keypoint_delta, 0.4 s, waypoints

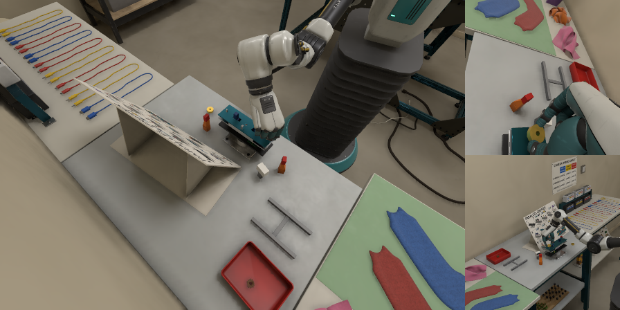R 117 506 360, 5 100 3, 33 1 -94, 12, tips 15 25 124, 16 58 126, 6 45 62, -10 42 56, -22 42 51. Base. Camera 630, 2 87 50, 100 -2 0

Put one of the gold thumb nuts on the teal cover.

R499509500504500488496500511t502519495i503482493m500500500r499499501l500500500 B500500500
